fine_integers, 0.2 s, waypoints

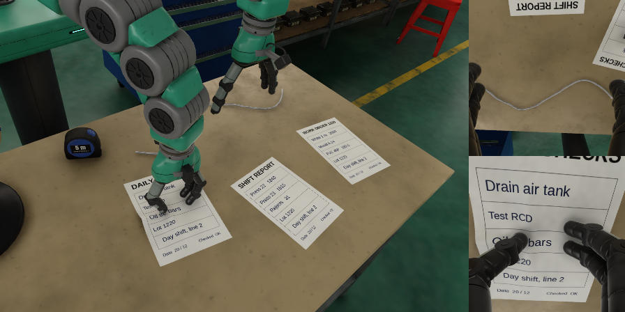R 777 -62 18, 0 2 -100, 19 98 2, 36, tips 0 -29 147, 12 25 147, -12 25 147. L 753 142 173, 0 0 -100, -12 -99 0, 126, tips 0 75 145, 12 -74 147, -12 -74 147. Camera 1099 -372 602, -39 60 -70, 74 66 14
77656,-6157,1826,3064,31235,265,3641,0,-2853,14661,1152,2514,14689,-1151,2482,14685,75262,14241,17295,31356,-1935,-4,12610,0,7516,14544,1151,-7410,14652,-1152,-7410,14652

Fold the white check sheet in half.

77437,-5937,1717,2900,31266,390,3420,0,-2602,14610,1152,2489,14638,-1152,2465,14688,75265,14239,17297,31356,-1936,1,12610,0,7516,14543,1152,-7410,14652,-1151,-7410,14652
